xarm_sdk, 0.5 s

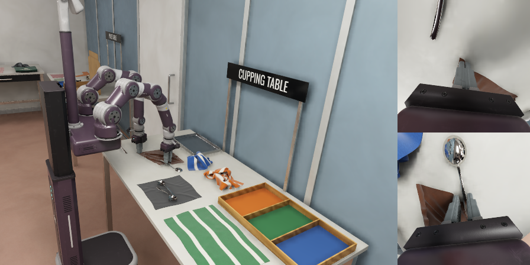R 456 -55 38, -1 3 -100, -94 -35 0, 19. L 369 190 13, 0 0 -100, 94 33 0, 2. Base. Camera -324 -1560 885, 52 78 -36, 84 -53 6
right.set_servo_cartesian([456.3, -55.0, 38.4, 179.9, 1.8, -69.3])
right.set_gripper_position(172)
left.set_servo_cartesian([369.3, 190.1, 13.3, 179.9, 0.0, 109.3])
left.set_gripper_position(16)
base.move(0.0, 0.0, 0.0)

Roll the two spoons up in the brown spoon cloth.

right.set_servo_cartesian([455.0, -50.0, 37.7, 179.9, 0.1, -69.4])
right.set_gripper_position(192)
left.set_servo_cartesian([368.4, 190.1, 11.6, 180.1, -0.1, 109.3])
left.set_gripper_position(0)
base.move(0.1, 0.0, 0.0)
